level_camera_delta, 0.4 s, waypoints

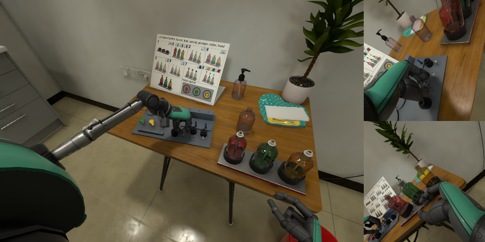R 236 485 158, -51 14 85, 86 0 51, 15, tips 15 32 124, 23 61 125, 6 62 125, -10 40 66, -22 39 60. L -23 504 444, 1 100 1, -92 1 -40, 0, tips 15 -39 124, 24 -55 125, 6 -53 124, -10 -41 61, -22 -40 55. Base. Head 27 39. Camera 1303, -4 71 71, 100 5 0

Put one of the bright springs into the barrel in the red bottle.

R500500500500500500501t500500500i500500500m500500499r500501500l500500500 L559444466505520487501t500496499i500502500m501500500r500500500l500500500 B500500500
